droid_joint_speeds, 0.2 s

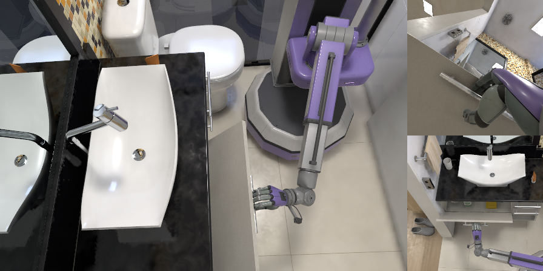R joints 15 71 160 -124 -79 120, 684 -368 143, 16 -97 -16, 0 -16 99, 48, tips 15 15 122, 21 78 123, 4 78 122, -13 78 119, -28 82 106. Torso joints 284. Camera 928 -479 1307, -42 -4 -91, 3 100 -6

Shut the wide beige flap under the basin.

[0.22, 0.32, -0.021, 0.36, 0.53, -0.21, 0.37, 0.000, 0.000, 0.000, 0.000, 0.009, 0.000, -0.001, 0.006, 0.000, 0.000, 0.009, 0.000, 0.000, 0.000, 0.000, 0.000]
